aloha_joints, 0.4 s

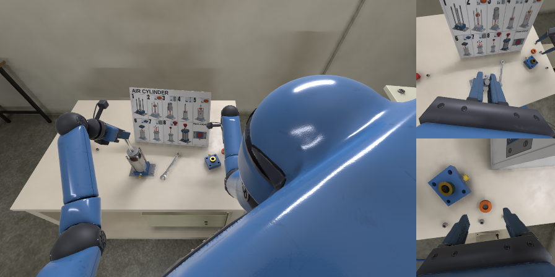R joints 46 19 78 0 -97 90, 406 -558 69, 0 0 -100, 69 -73 0, 76. L joints -28 47 63 24 -83 138, 649 -192 288, 17 -55 -82, -96 -30 0, 15. Torso joints 843. Base. Head -48 52. Camera 81 -57 877, 41 -46 -79, -74 -67 0
[-0.493, 0.817, 1.092, 0.416, -1.453, 2.409, 0.16, 0.811, 0.328, 1.368, 0.001, -1.692, 1.573, 0.81, 0.843, 0.000, 0.000, 0.000, -0.839, 0.908]

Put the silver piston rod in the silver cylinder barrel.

[-0.493, 0.802, 1.064, 0.419, -1.414, 2.392, 0.00, 0.811, 0.327, 1.370, 0.001, -1.693, 1.572, 0.81, 0.843, 0.000, 0.000, 0.000, -0.837, 0.908]
